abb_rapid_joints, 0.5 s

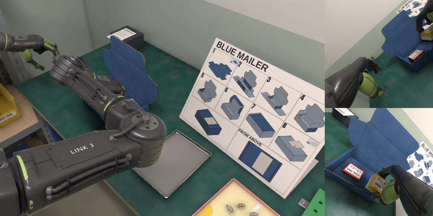R joints 73 17 -85 102 36 -96 91, 498 -6 903, 3 -1 -100, 98 -17 3, 42, tips 15 19 124, 24 77 125, 7 75 125, -10 42 57, -22 42 52. L joints 8 49 1 122 51 -60 6, 488 285 951, 35 -13 -93, -87 32 -37, 46, tips 15 -16 124, 24 -77 125, 6 -77 125, -10 -40 66, -21 -39 59. Torso joints 413. Base. Camera 84 -545 1506, 57 45 -69, 61 -79 0
T_ROB_R: MoveAbsJ [73.2,16.9,-84.7,102.5,35.5,-95.7,90.9], vmax, fine, tool0;
T_ROB_R: g_MoveTo 41.6;
T_ROB_R: Set_thumb [15.0,19.5,124.1];
T_ROB_R: Set_index [23.9,76.7,124.9];
T_ROB_R: Set_middle [6.7,75.4,125.1];
T_ROB_R: Set_ring [-10.3,42.0,56.5];
T_ROB_R: Set_little [-21.8,41.5,51.7];
T_ROB_L: MoveAbsJ [8.0,48.9,0.5,122.0,51.2,-59.6,6.3], vmax, fine, tool0;
T_ROB_L: g_MoveTo 46.3;
T_ROB_L: Set_thumb [14.7,-15.9,124.0];
T_ROB_L: Set_index [23.6,-77.4,125.5];
T_ROB_L: Set_middle [6.2,-77.0,125.1];
T_ROB_L: Set_ring [-10.0,-40.2,66.0];
T_ROB_L: Set_little [-21.4,-39.0,59.1];
Set_torso [412.8];
Set_base [0.0,0.0,0.0];

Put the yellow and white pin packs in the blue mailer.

T_ROB_R: MoveAbsJ [72.9,13.9,-84.8,97.9,34.5,-94.1,90.2], vmax, fine, tool0;
T_ROB_R: g_MoveTo 27.0;
T_ROB_R: Set_thumb [15.8,33.3,121.5];
T_ROB_R: Set_index [23.4,70.9,124.0];
T_ROB_R: Set_middle [6.5,68.7,123.4];
T_ROB_R: Set_ring [-10.5,42.2,56.3];
T_ROB_R: Set_little [-21.1,40.6,52.4];
T_ROB_L: MoveAbsJ [8.0,48.9,0.5,122.1,51.1,-59.6,6.3], vmax, fine, tool0;
T_ROB_L: g_MoveTo 46.0;
T_ROB_L: Set_thumb [15.4,-16.9,124.8];
T_ROB_L: Set_index [23.3,-77.5,124.8];
T_ROB_L: Set_middle [6.1,-77.0,125.1];
T_ROB_L: Set_ring [-10.0,-40.2,66.2];
T_ROB_L: Set_little [-21.2,-39.6,58.7];
Set_base [-0.2,-0.1,0.0];
